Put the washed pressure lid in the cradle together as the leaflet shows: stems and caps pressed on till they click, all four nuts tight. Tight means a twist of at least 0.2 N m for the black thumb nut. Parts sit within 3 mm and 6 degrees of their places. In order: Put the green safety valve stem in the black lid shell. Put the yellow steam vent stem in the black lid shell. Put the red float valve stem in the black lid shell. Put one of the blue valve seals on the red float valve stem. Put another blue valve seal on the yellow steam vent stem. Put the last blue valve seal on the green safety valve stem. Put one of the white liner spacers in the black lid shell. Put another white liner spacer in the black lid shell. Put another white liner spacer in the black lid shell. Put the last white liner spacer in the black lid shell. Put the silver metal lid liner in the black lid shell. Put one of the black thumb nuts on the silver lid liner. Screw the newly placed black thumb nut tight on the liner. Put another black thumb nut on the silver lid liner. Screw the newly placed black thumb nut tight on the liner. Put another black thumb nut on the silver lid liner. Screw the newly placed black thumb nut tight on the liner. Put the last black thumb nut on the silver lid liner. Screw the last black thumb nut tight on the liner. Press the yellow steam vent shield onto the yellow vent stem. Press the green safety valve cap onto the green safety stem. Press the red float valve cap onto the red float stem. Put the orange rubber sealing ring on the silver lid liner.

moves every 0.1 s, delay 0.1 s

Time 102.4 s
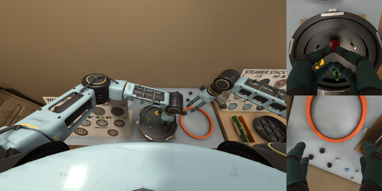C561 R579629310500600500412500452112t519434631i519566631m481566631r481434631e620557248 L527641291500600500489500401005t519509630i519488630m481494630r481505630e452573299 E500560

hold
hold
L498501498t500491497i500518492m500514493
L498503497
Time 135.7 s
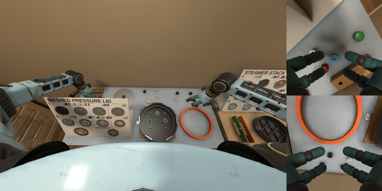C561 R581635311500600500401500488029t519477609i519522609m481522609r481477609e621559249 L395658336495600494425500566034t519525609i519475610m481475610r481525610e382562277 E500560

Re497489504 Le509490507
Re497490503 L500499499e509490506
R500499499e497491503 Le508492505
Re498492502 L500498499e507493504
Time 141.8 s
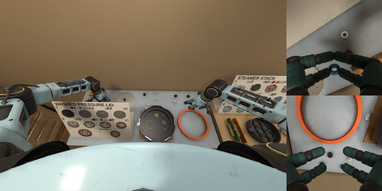C561 R581646311500600500401500488029t519477609i519522609m481522609r481477609e619564250 L418669334495600493415499552000t519506608i519493608m481485608r481516608e390569284 E500560

L531495495500487499500
L531496495500486500500
L532496495500486500500
L531496495500486500500
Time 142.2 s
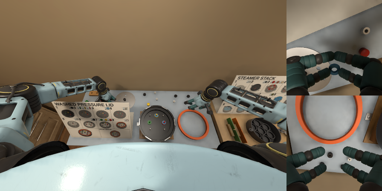C561 R581646311500600500401500488029t519477609i519522609m481522609r481477609e619564250 L429667332497600493408500538000t519506608i519493608m481485608r481516608e392569286 E500560

L531496497500486499500
L531496497500486499500
L531496496500485499500
L532496496500485500500
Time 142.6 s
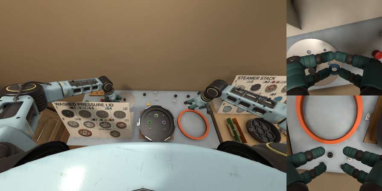C561 R581646311500600500401500488029t519477609i519522609m481522609r481477609e619564250 L440666331498600492402500522000t519506608i519493608m481485608r481516608e396571288 E500560

L530496496500485500500
L521497497500490500500
L510498497
hold
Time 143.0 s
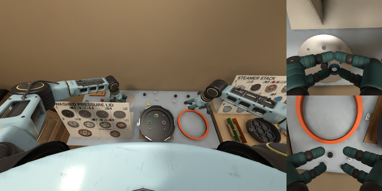C561 R581646311500600500401500488029t519477609i519522609m481522609r481477609e619564250 L450665330499600492400499505000t519506608i519493608m481485608r481515608e400572291 E500560

hold
hold
hold
hold
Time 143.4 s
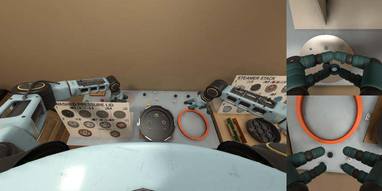C561 R581646311500600500401500488029t519477609i519522609m481522609r481477609e619564250 L451665330499600492400500504000t519506608i519493608m481485608r481515608e400572291 E500560

hold
L499500499
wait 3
L510498498500495500500e506498505
L521496497500489500500
L529495495500485500500
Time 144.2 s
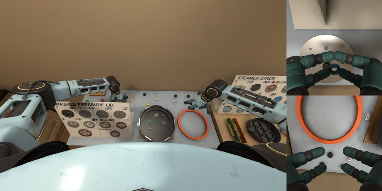C561 R581646311500600500401500488029t519477609i519522609m481522609r481477609e619564250 L452665330500600492400500502000t519506608i519493608m481485608r481515608e401572291 E500560

L531495494500484500500
L531495493500484500500
L530495491500484500500
L530495490500484499500
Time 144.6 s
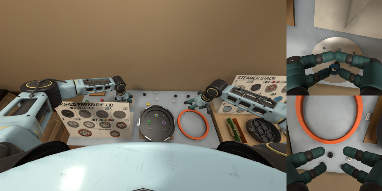C561 R581646311500600500401500488029t519477609i519522609m481522609r481477609e619563250 L461663329501600492401499486000t519506608i519493608m481485608r481515608e405573293 E500560

L529496489500484499500
L529496487500484499500
L528496485500484500500
L527496484500484500500e513503504
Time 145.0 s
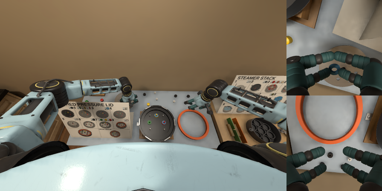C561 R581646311500600500401500488029t519477609i519522609m481522609r481477609e619563250 L471662325502600492406500467000t519506608i519493608m481485608r481515608e410575295 E500560

L527495484500484500500
L526495482500484499500
L525495481500484499500
L523495480500485500500
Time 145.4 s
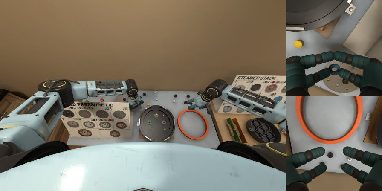C561 R581646311500600500401500488029t519477609i519522609m481522609r481477609e619563250 L482660319504600493415499447000t519506608i519493608m481485608r481515608e414577296 E500560

L524495478500485500500
L523495478501485500500
L523496477500485499500
L522496476500486499500
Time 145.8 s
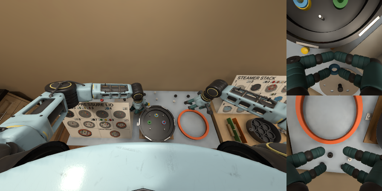C561 R581646311500600500401500488029t519477609i519522609m481522609r481477609e619564250 L491659312505600494426500432000t519506608i519493608m481485608r481515608e418579296 E500560

L521496474500487499500
L520496473500487500500
L519496473500487500500e514506499
L519497473500488500500e514506499
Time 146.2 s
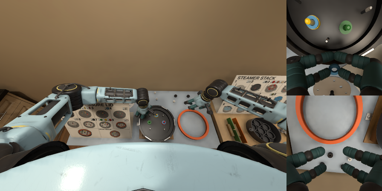C561 R581646311500600500401500488029t519477609i519522609m481522609r481477609e619564250 L499658304507600495439500421000t519506608i519493608m481486608r481515608e422582295 E500560

L519497474500489500500e514506498
L517497476500490500500e514508497
L515498479500491500500e513507497
L513499482
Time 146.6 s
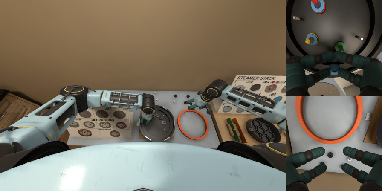C561 R581646311500600500401500488029t519477609i519522609m481522609r481477609e618564250 L505657295507600496451500413000t519506608i519493608m481486608r481515608e427584295 E500560

L510501485500497499500
L507501488
L505501491
L502500494500500500500
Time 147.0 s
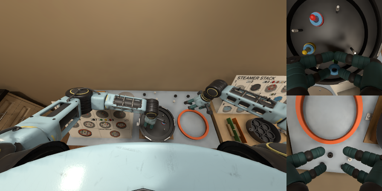C561 R580646311500600500401500488029t519477609i519522609m481522609r481477609e618564250 L509657290507600496455500410000t519506608i519493608m481486608r481515608e430586294 E500560

L500500497
hold
hold
L499502499
L499504499
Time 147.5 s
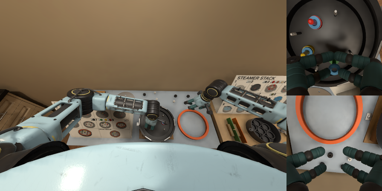C561 R581646311500600500401500488029t519477609i519522609m481522609r481477609e618564250 L510657289507600496455500410000t519506608i519493608m481486608r481515608e431587293 E500560

L499509499
L499512499
L499515499
L499515499
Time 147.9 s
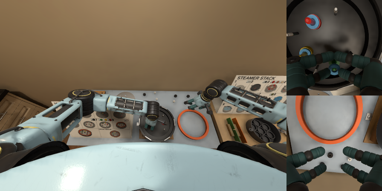C561 R581646311500600500401500488029t519477609i519522609m481522609r481477609e618564250 L510661289507600496456500410000t519506608i519493608m481486608r481515608e432588293 E500560

L499513499
L499510499
L499506499
hold
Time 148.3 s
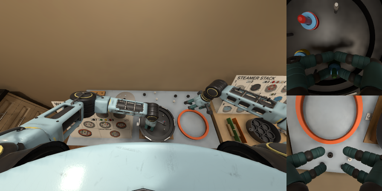C561 R581646311500600500401500488029t519477609i519522609m481522609r481477609e618564250 L510665289507600496455500410000t519506608i519493608m481486608r481515608e432590291 E500560

hold
L499500499
hold
Rt500500501i500501501
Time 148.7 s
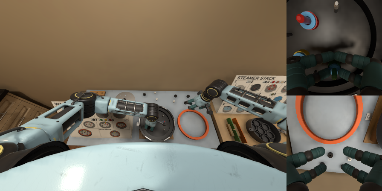C561 R581646311500600500401500488029t519477609i519522609m481522609r481477609e618564250 L510666289507600496455500410000t519506608i519493608m481486608r481515608e432590291 E500560

Rt500495507i500505507m500505507r500495507
Rt500483518i500519518m500519518r500481518
Rt500469520i500533521m500534521r500467521
Rt500466514i500533515m500533515r500467515
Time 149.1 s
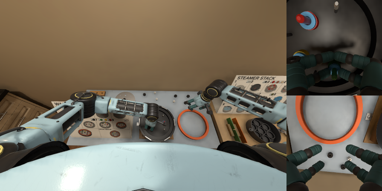C561 R581646311500600500401500488052t519465623i519533621m481534622r481466621e618564250 L510666289507600496455500410000t519506608i519493608m481486608r481515608e433590291 E500560

Ri500527505m500526505r500474505
Rt500488500
hold
Ri500502500
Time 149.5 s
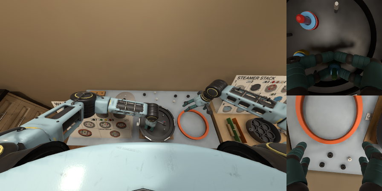C561 R581646311500600500401500488112t519436632i519564631m481564631r481437631e618564250 L510666289507600496455500410000t519506608i519493608m481486608r481515608e433590291 E500560

R498500500t500505500i500493500m500493500r500507500
R494502505501500500500t500512500i500487500m500487500r500513500 L499498499t500503500i500498500m500500499r500500499
R489505512503501500500t500512500i500488500m500488500r500513500 L499497499t500511501i500490501m500495500r500504500
R482509521508502501500t500511500i500488500m500488500r500512500 L499495499t500514501i500485501m500492501r500507501
R477512529514504501500t500511500i500488500m500488500r500512500 L499492499t500513500i500487501
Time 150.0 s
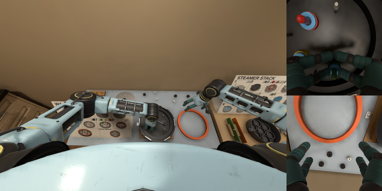C561 R579647313500600501401500489094t519445631i519555631m481555631r481446631e618566252 L510665289507600496455500410003t519510609i519491608m481485608r481516608e432590291 E500560

R475513532519505501500t500511500i500488500m500488500r500512500 L500486499t500507500
R474513532522505501500t500511500i500488500m500488500r500512500 L500481500
R475512530523505501500t500511500i500488500m500488500r500512500 L497476505
R474513529523505501500t500512500i500488500m500488500r500512500 L493475513e492486510
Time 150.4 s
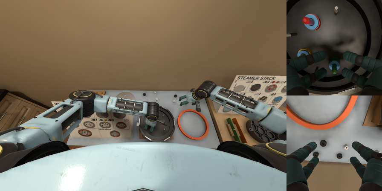C561 R572652324500598520400501494067t519459631i519542631m481541631r481459631e614573255 L511661289507600496456500410028t519522609i519478609m481478609r481522609e432589292 E500560

R474514531523505501500t500512500i500488500m500488500r500512500 L485477527500500501500e488483511
R474516531521505501500t500512500i500488500m500488500r500512500 L479481539e484482510
R479517525516504501500t500503499i500496499m500496499r500504499 L472486545501500502500e480483507
R485517516510502500500t500507498i500489497m500489497r500511497 L466490544e477484505
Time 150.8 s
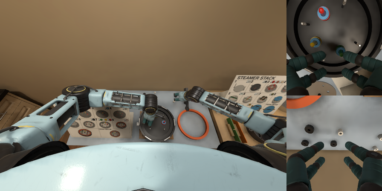C561 R563657336501590544400501500038t519474632i519528631m481527631r481473631e609581257 L507653297507600496455500410028t519522609i519478609m481478609r481522609e428583296 E500560

R492512507t500503499i500497499m500497499r500503499 L459491541501500502500
Rt500507499i500490498m500490498r500509498 L454490539501500502500
Rt500500501i500500501m500501501r500499501 L450490536501500502500
Rt500502500i500495500m500495500r500504500 L449490533501500502500
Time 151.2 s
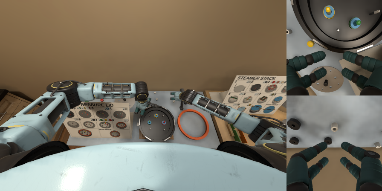C561 R560661340502586551400501502025t519480630i519521630m481520630r481480630e606586258 L494650312505600497455500411029t519522609i519478609m481478609r481522609e418578296 E500560

Rt500497501i500503502m500504502r500496502 L448490531501500503500
Ri500503501m500503501r500497501 L448489530
L447490529501500503500
L447492527502499502500e473485491
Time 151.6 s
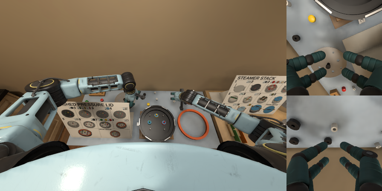C561 R560661340502586551400501502026t519479631i519520631m481520631r481480631e606586258 L476646324503600498455500411029t519522609i519478609m481478609r481522609e407573294 E500560

L449496525
L453499522501500502500
L465504517
L478508511500500501500
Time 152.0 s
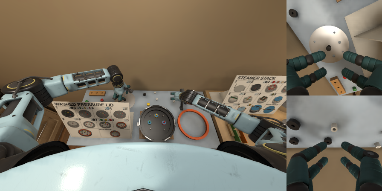C561 R560661340502586551400501502028t519478631i519522631m481522631r481478631e606586258 L459644334501600500456500410029t519522609i519478609m481478609r481522609e398568291 E500560

L490508505
hold
hold
L499500499
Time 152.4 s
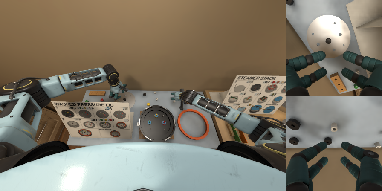C561 R560661340502586551400501502028t519478631i519522631m481522631r481478631e606586258 L453647337500600499456500410029t519522609i519478609m481478609r481522609e397569290 E500560

hold
R499501499
R499508498500501500500
R499516497500502500500
R500523497
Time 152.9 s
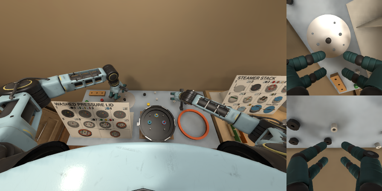C561 R560662340502586551400501503028t519478631i519522631m481522631r481478631e605587258 L453647337500600500456500410029t519522609i519478609m481478609r481522609e397569290 E500560

R501526497
R501523498
R500517498t500505500i500495500m500495500r500504500
hold
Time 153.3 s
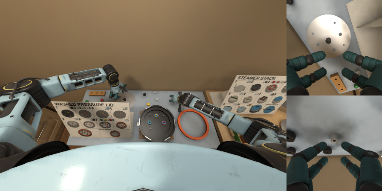C561 R560670340503586551400501504028t519478631i519522631m481522631r481478631e602590258 L453647337500600500456500410029t519522609i519478609m481478609r481522609e397569290 E500560

R499503498500499500500t500505500i500495500m500495500r500504500
Rt500505500i500495500m500495500r500504500
R500500498500499500500t500505500i500495500m500495500r500504500
Rt500505500i500495500m500495500r500504500
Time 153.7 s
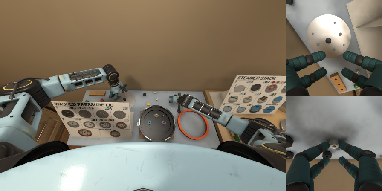C561 R560673340502586551400501503016t519484631i519516631m481516631r481483631e602591258 L453647337500600500456500410029t519522609i519478609m481478609r481522609e397569290 E500560

Rt500500499i500500499m500495500r500504500
R500498499t500499499i500500499r500504500
R500496499r500504500
R500493499t500506499i500492498m500494498r500505498
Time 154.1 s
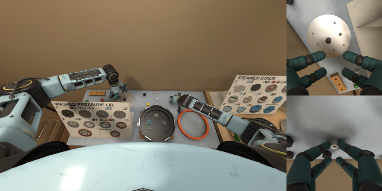C561 R560673340502586551400501503014t519485631i519516631m481511631r481487631e602591258 L453647337500600500456500410029t519522609i519478609m481478609r481522609e397569290 E500560

R499490499t500511497i500484495m500488494r500511495
R499485500t500514495i500480491m500484491r500515492
R499480500i500480491
R497475497i500480491r500512494
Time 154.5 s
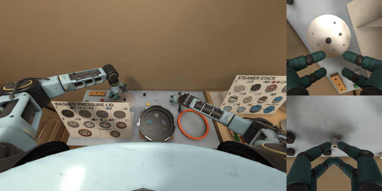C561 R560670340502586551400501503010t519487631i519514631m481505628r481493629e603590257 L453647337500600500456500410029t519522609i519478609m481478609r481522609e397569290 E500560

R493471491m500488494
R483469480
R473469468
R466473459
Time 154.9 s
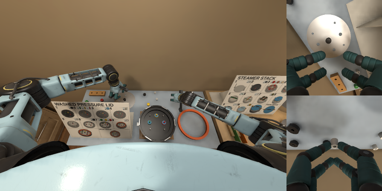C561 R558661337502586551400501503010t519488631i519514631m481504628r481493628e606587256 L453647337500600499456500410029t519522609i519478609m481478609r481522609e397569290 E500560

R462479455
R460484454
R460487454
R462489455
